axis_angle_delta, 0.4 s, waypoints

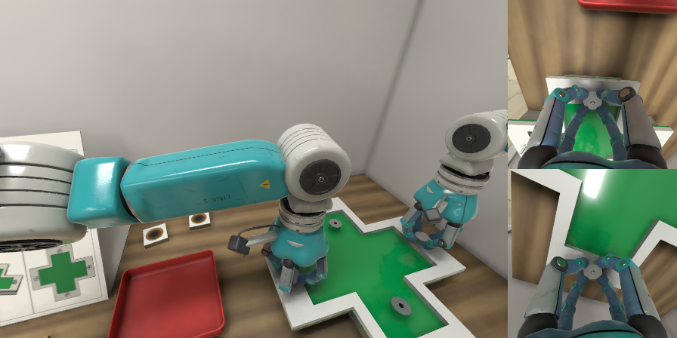R 546 -172 68, 0 0 -100, 97 25 0, 19, tips 0 -16 122, 17 0 122, 0 16 122, -15 0 122. L 376 51 69, 0 0 -100, 7 100 0, 19, tips 0 17 122, 16 0 122, 0 -16 121, -16 0 120. Base. Head 22 31. Camera 160 33 399, 79 31 -52, 37 -93 0

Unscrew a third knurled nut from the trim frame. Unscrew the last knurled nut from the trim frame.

right position: 0.0 0.0 -0.1; rotation: -0.03 0.12 -0.99 0.2; gripper: 0.4; thumb: 0.0 1.0 -0.5; index: -1.5 0.0 -0.7; middle: 0.1 -1.5 -0.8; ring: 1.3 0.0 -0.7
left position: 0.0 0.0 0.0; rotation: 0.64 0.51 0.57 0.3; gripper: 0.5; thumb: 0.0 -1.0 -0.6; index: -1.3 0.2 -0.6; middle: 0.0 1.3 -0.6; ring: 1.3 0.1 -0.7
base: 0.0 0.0 0.0
